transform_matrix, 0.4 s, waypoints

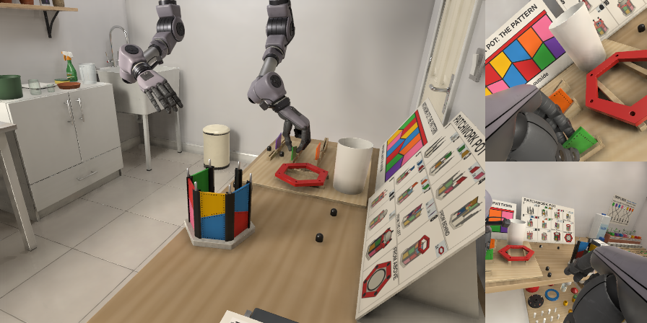R 349 12 182, -16 43 -89, 63 73 24, 96, tips 15 -12 123, 26 105 124, 5 106 125, -16 106 122, -40 102 103. L 219 398 57, 0 0 -100, 0 -100 0, 10, tips 15 -34 124, 22 -60 125, 5 -59 125, -11 -40 66, -27 -38 59. Base. Camera 1206 612 426, -85 -35 -39, -39 92 2
right matrix: -0.755 0.635 -0.165 0.349 0.523 0.734 0.434 0.012 0.396 0.242 -0.886 0.182; gripper: 0.096; thumb: 0.015 -0.012 0.123; index: 0.026 0.105 0.124; middle: 0.005 0.106 0.125; ring: -0.016 0.106 0.122; little: -0.040 0.102 0.103
left matrix: 1.000 -0.004 -0.003 0.219 -0.004 -1.000 0.004 0.398 -0.003 -0.004 -1.000 0.057; gripper: 0.010; thumb: 0.015 -0.034 0.124; index: 0.022 -0.060 0.125; middle: 0.005 -0.059 0.125; ring: -0.011 -0.040 0.066; little: -0.027 -0.038 0.059
base: 0.000 0.000 0.000

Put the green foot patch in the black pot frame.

left gripper: 0.000; thumb: 0.015 -0.042 0.124; index: 0.020 -0.051 0.126; middle: 0.005 -0.052 0.126; ring: -0.012 -0.040 0.065
